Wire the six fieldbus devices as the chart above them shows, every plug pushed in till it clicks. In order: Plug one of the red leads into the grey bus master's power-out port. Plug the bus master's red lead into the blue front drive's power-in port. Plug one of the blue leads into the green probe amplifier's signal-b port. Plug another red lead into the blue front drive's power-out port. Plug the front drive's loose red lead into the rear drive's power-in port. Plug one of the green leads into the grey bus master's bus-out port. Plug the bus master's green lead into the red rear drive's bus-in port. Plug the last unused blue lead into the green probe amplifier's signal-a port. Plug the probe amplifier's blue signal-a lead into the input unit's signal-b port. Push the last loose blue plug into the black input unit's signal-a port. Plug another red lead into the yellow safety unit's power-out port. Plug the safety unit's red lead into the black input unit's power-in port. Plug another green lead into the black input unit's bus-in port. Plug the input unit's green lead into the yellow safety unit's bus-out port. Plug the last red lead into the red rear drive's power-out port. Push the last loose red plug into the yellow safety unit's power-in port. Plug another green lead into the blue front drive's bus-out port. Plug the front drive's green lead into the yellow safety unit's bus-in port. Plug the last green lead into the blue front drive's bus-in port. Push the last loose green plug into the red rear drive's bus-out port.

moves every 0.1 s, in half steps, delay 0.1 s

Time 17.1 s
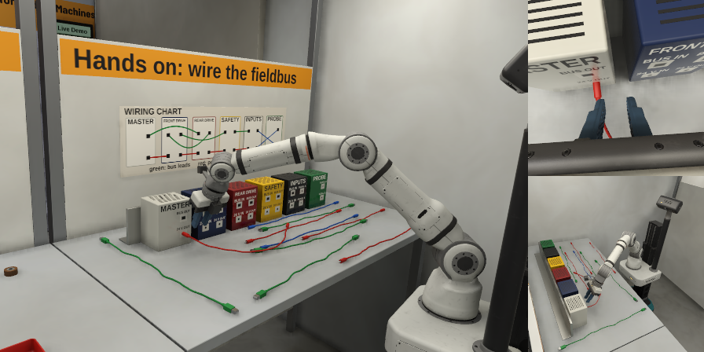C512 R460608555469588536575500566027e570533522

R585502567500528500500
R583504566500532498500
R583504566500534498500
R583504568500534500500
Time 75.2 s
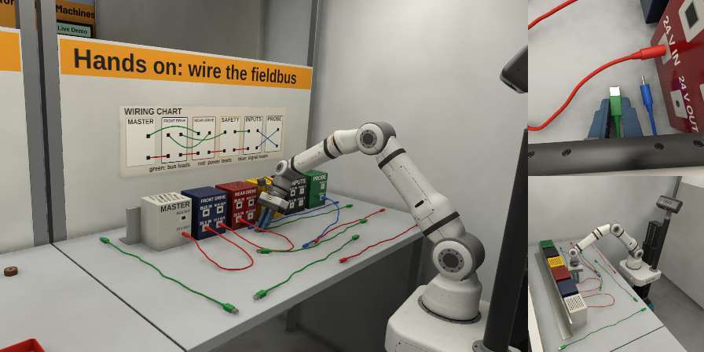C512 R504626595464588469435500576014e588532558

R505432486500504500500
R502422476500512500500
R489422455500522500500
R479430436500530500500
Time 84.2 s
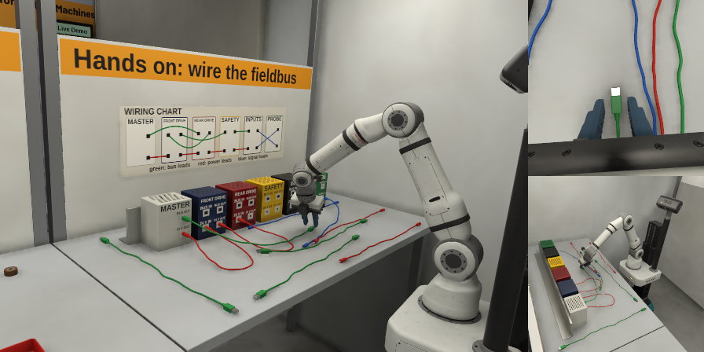C512 R551622607524589540586500450030e600517540

R498508500
R500508498
R500510498
R500508500
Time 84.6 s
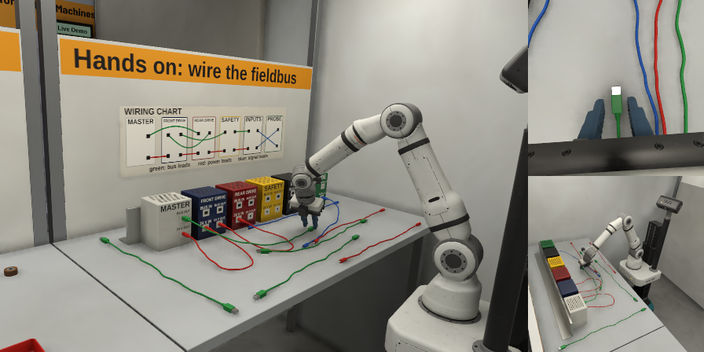C512 R551624606524589540586500450030e599517541

R500508500
R500508500502502500500
R500506500
R500506500500500500500
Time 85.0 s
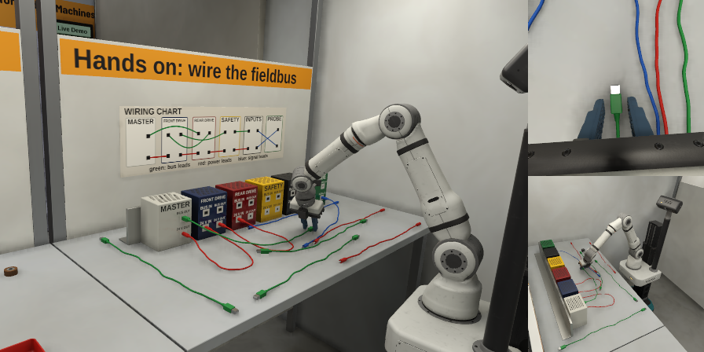C512 R550626606524588541586500449030e598518541

R500506500
R500500500
hold
hold
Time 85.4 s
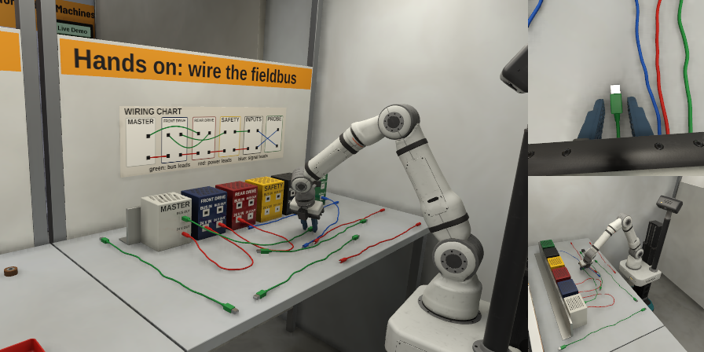C512 R550626606524588540586500449029e598518541

hold
hold
hold
R500500500500500500470
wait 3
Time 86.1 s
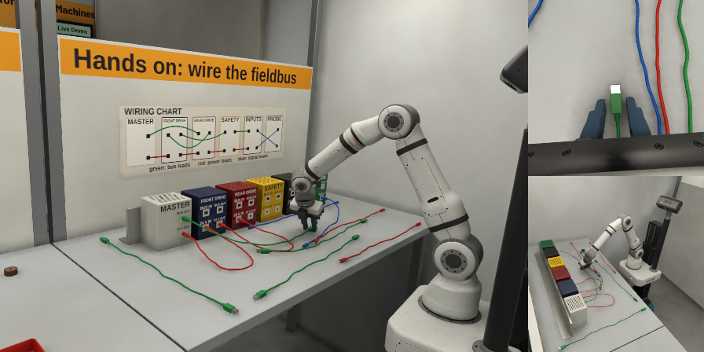C512 R550626606524588540586500449017e598518541

hold
hold
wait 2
R498478498500496500500
R492456493500492500500
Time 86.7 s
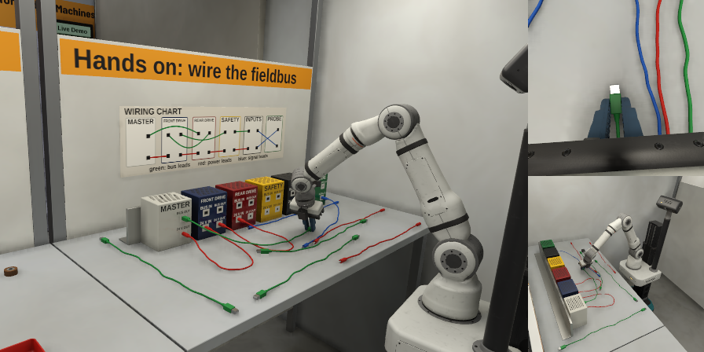C512 R550626606524588540586500449014e598517540

R481440485500482500500
R468438474500470500500
R458444467500464500500
R455456463500464500500
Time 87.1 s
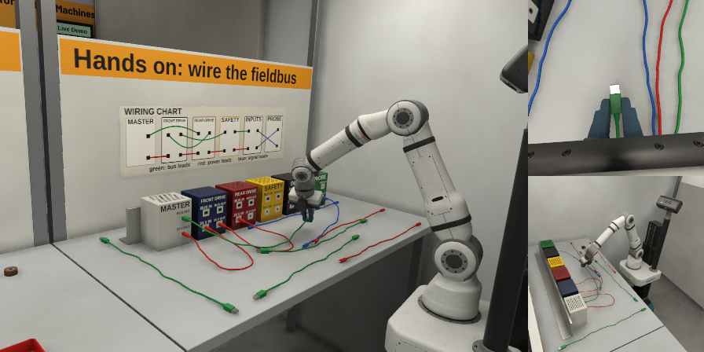C512 R545613602516588544594500465014e604513534

R451466462500464500500
R451474462500462500500
R453478462500462500500
R453482462500462500500
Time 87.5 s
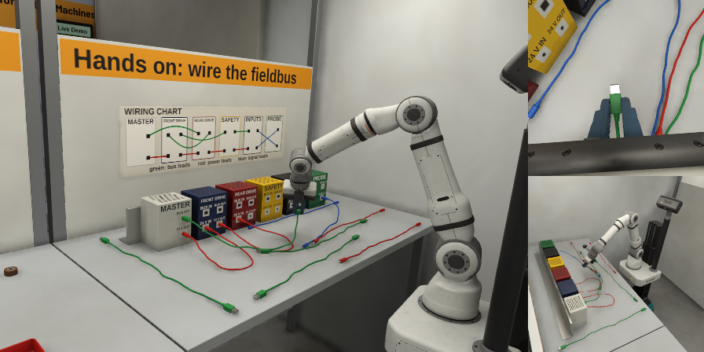C512 R535606594504588547600500493014e606511529

R453484464500462500500
R452484466500462500500
R450486466498462500500
R448488468498462500500
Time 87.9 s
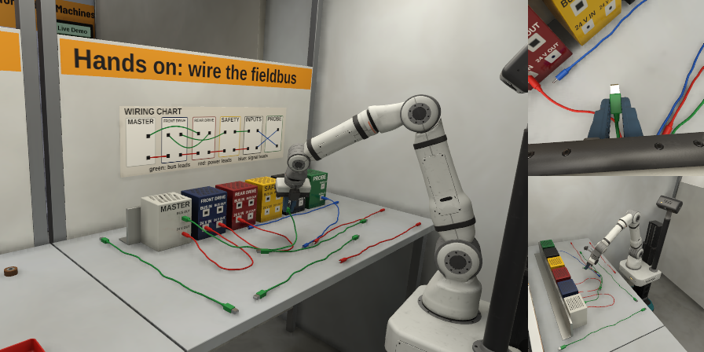C512 R524602586490588546598499522014e607510526

R444490472500462500500
R442492476500464502500
R437496485500462502500
R434504497500462500500
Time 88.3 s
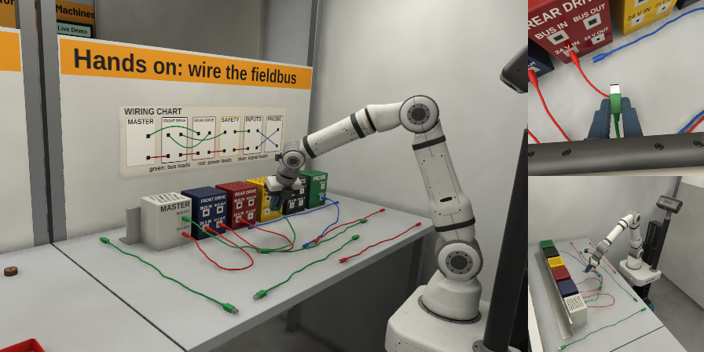C512 R512600580478588541588500548014e603512526

R435514517500464500500
R439520536500466500500
R451518542500474502500
R459512539500484502500
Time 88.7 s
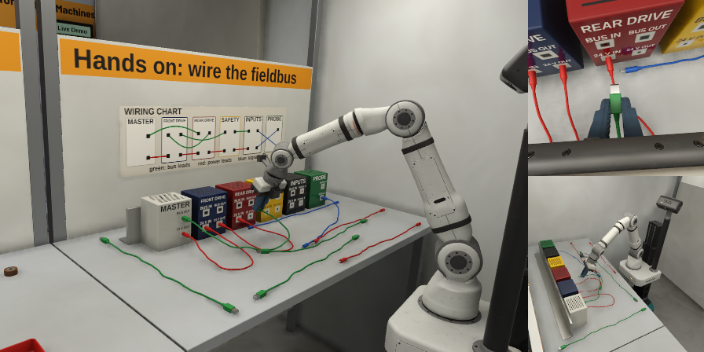C512 R498604585468589534572499570014e595517532

R470504530
R478502522500498500500
R489500511
R496498504
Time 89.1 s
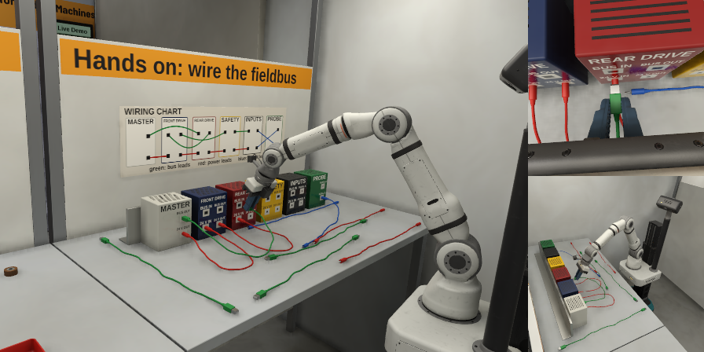C512 R491605591466588532568500573014e590520535

hold
hold
hold
R496500504
R489500509
